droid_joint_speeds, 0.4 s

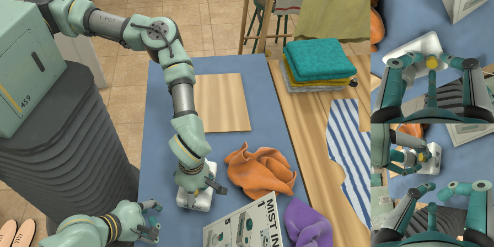R joints 92 58 -123 121 -130 19 18, 473 -147 910, 37 64 -67, -34 -58 -74, 9, tips 0 0 147, 16 9 108, -16 9 108. L joints 91 -3 -111 65 -105 84 -39, 545 -59 879, 0 0 -100, 18 -98 0, 41, tips 0 29 147, 25 -14 146, -24 -14 146. Torso joints 385. Base. Camera 663 -376 1636, -22 57 -79, 95 29 -6

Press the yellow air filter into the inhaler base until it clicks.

[0.00, 0.00, 0.00, 0.00, 0.00, 0.00, 0.00, 0.93, 0.000, 0.000, 0.000, 0.000, 0.000, 0.000, 0.000, 0.000, 0.000, 0.02, 0.01, 0.00, 0.02, 0.00, 0.01, 0.01, 0.71, 0.000, 0.000, 0.000, 0.000, 0.000, 0.000, 0.000, 0.000, 0.000, 0.000, 0.000, 0.000, 0.000]
